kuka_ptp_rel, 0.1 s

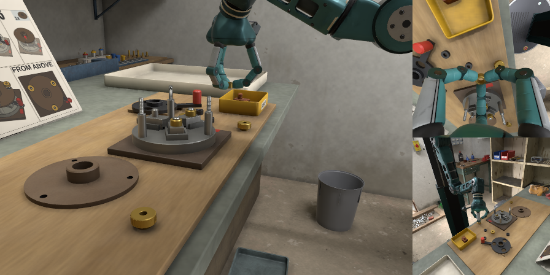R joints -22 5 113 -31 -90 -136, 431 80 90, 0 0 -100, -87 50 0, 15, tips 0 -16 135, 13 8 135, -14 8 135. Torso joints 794. Base. Camera 21 681 237, 58 -74 -34, -78 -62 2

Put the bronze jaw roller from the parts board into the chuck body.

PTP_REL {A1 -2.69, A2 2.36, A3 -1.29, A4 -1.74, A5 -2.31, A6 1.63}
GRIP(0.1)
